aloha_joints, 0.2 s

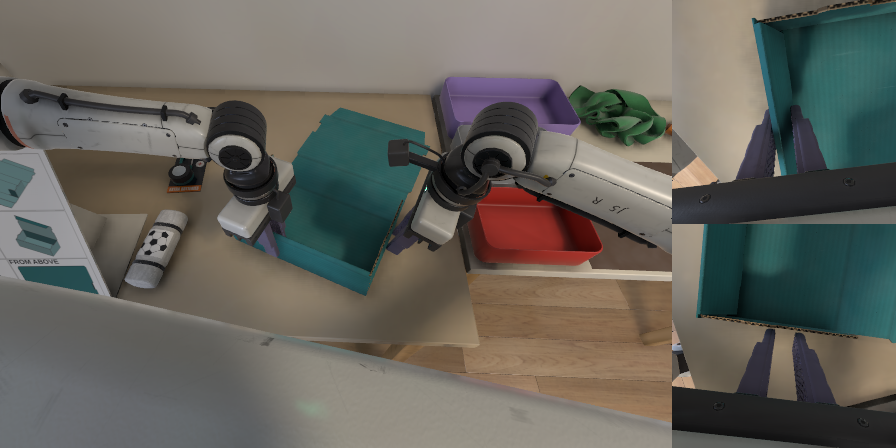R joints 65 31 -78 109 -109 82 -3, 414 -40 74, 5 23 -97, 97 -22 0, 22. L joints 81 47 -101 118 76 -78 151, 377 179 44, 0 0 -100, 98 -22 0, 18. Torso joints 368. Base. Head 12 58. Camera 137 14 543, 52 11 -85, 21 -98 0
[1.407, 0.813, -1.760, 2.055, 1.321, -1.353, 2.629, 0.14, 1.141, 0.537, -1.354, 1.896, -1.909, 1.433, -0.045, 0.17, 0.368, 0.000, 0.000, 0.000, 0.208, 1.012]

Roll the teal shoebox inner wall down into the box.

[1.400, 0.818, -1.766, 2.067, 1.309, -1.349, 2.638, 0.07, 1.142, 0.537, -1.353, 1.896, -1.909, 1.433, -0.045, 0.17, 0.368, 0.000, 0.000, 0.000, 0.208, 1.012]
